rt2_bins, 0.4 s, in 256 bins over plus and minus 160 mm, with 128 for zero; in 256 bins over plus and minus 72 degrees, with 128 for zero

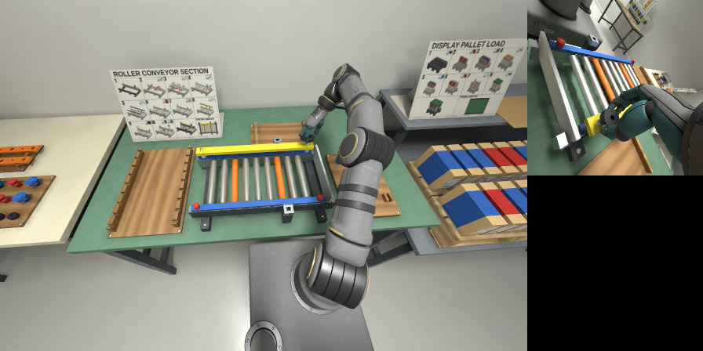R 520 -58 958, 0 0 -100, -47 88 0, 27, tips 12 20 104, 20 59 105, 5 59 105. Base. Camera 11 153 1466, 57 -4 -82, -7 -100 0

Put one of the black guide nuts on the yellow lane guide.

0 128 128 119 128 128 128 218 128 128 128 128 128 128 128 128 128 128 128 128
